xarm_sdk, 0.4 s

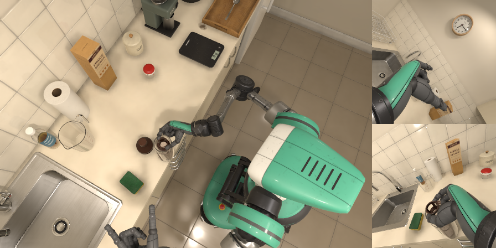R 508 92 221, 29 81 -51, 94 -34 0, 22, tips 15 21 124, 15 70 125, 6 45 63, -10 43 56, -22 42 50. L 422 360 502, 78 -62 7, -62 -79 1, 72, tips 15 12 123, 16 -105 124, 6 -43 75, -10 -39 70, -21 -38 62. Camera 315 272 1156, 15 -29 -94, -88 -47 1
right.set_servo_cartesian([507.5, 91.5, 221.2, 179.9, -59.0, 70.1])
right.set_gripper_position(194)
right.move_thumb(15.0, 20.9, 123.8)
right.move_index(15.0, 70.4, 125.0)
right.move_middle(6.3, 45.1, 63.0)
right.move_ring(-10.0, 43.4, 55.6)
right.move_little(-22.0, 41.9, 50.4)
left.set_servo_cartesian([421.7, 360.2, 502.5, 9.7, -86.0, 132.1])
left.set_gripper_position(634)
left.move_thumb(15.1, 12.2, 123.0)
left.move_index(15.6, -105.3, 123.9)
left.move_middle(6.3, -43.4, 75.4)
left.move_ring(-10.2, -39.4, 69.6)
left.move_little(-21.4, -37.9, 62.1)

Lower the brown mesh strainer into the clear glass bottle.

right.set_servo_cartesian([507.5, 90.9, 222.7, 179.9, -59.0, 70.1])
right.set_gripper_position(223)
right.move_thumb(14.8, 18.1, 124.1)
right.move_index(14.8, 73.3, 125.1)
right.move_middle(6.3, 44.4, 62.6)
right.move_ring(-10.3, 42.8, 55.8)
right.move_little(-21.4, 41.5, 50.7)
left.set_servo_cartesian([445.4, 337.2, 457.5, -96.3, -88.2, 230.6])
left.set_gripper_position(492)
left.move_thumb(15.3, 1.2, 124.2)
left.move_index(14.9, -94.3, 125.1)
left.move_middle(6.3, -43.3, 75.0)
left.move_ring(-10.4, -40.2, 66.0)
left.move_little(-20.7, -39.1, 59.1)
